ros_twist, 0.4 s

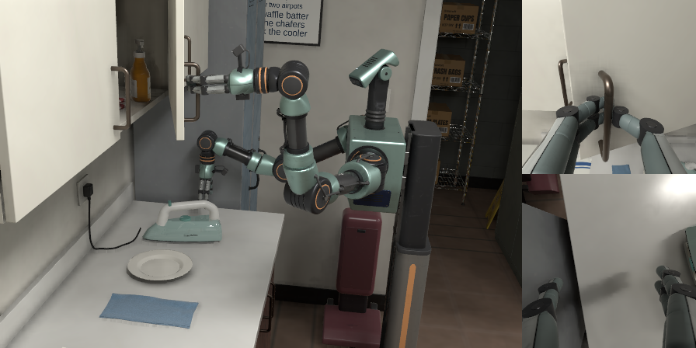R 656 -238 70, 0 0 -100, 0 100 0, 126, tips 0 -75 146, 12 74 147, -12 74 147. L 521 596 696, 99 -1 -10, -2 -100 -1, 0, tips 0 1 142, 12 -1 144, -12 -2 144. Camera 198 1967 982, 11 -94 -34, -99 -13 4

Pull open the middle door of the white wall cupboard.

right_twist: {linear: {x: 0.000, y: 0.000, z: 0.000}, angular: {x: 0.00, y: 0.00, z: 0.00}}
right_gripper: {position: 0.126}
right_thumb: {thumb_x: 0.000, thumb_y: 0.000, thumb_z: 0.000}
right_index: {index_x: 0.000, index_y: 0.000, index_z: 0.000}
right_middle: {middle_x: 0.000, middle_y: 0.000, middle_z: 0.000}
left_twist: {linear: {x: -0.164, y: -0.087, z: -0.002}, angular: {x: 0.00, y: 0.12, z: -0.04}}
left_gripper: {position: 0.000}
left_thumb: {thumb_x: 0.000, thumb_y: 0.000, thumb_z: 0.000}
left_index: {index_x: 0.000, index_y: 0.000, index_z: 0.000}
left_middle: {middle_x: 0.000, middle_y: 0.000, middle_z: 0.000}
